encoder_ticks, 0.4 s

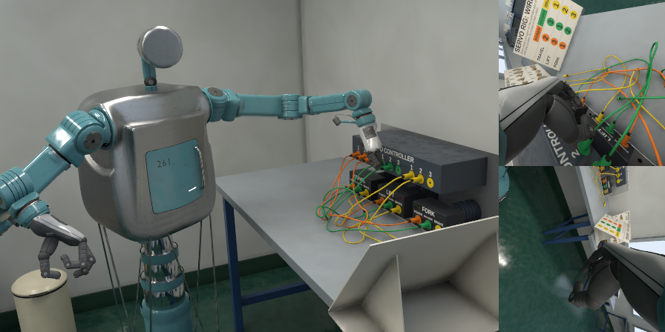R joints -16 50 47 118 79 -83 -72, 371 -498 187, 38 -34 -86, 50 86 -12, 12, tips 17 28 107, 18 66 108, 6 44 74. L joints 67 69 -50 79 80 -75 -44, 518 515 192, -3 38 -92, -71 64 29, 11, tips 18 -28 106, 17 -66 108, 6 -44 74. Torso joints 317. Base. Camera 1282 -916 653, -65 71 -26, 75 66 -7
1863,2621,2586,3392,2945,1109,1231,12,17,28,107,18,66,108,6,44,74,2809,2837,1474,2949,2961,1200,1547,11,18,-28,106,17,-66,108,6,-44,74,317,0,0,2048

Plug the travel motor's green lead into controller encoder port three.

1862,2621,2586,3392,2944,1109,1232,12,17,27,106,18,66,108,6,44,74,2692,2967,1509,3057,3185,1265,1348,12,18,-28,106,18,-66,108,6,-44,75,317,0,0,2048
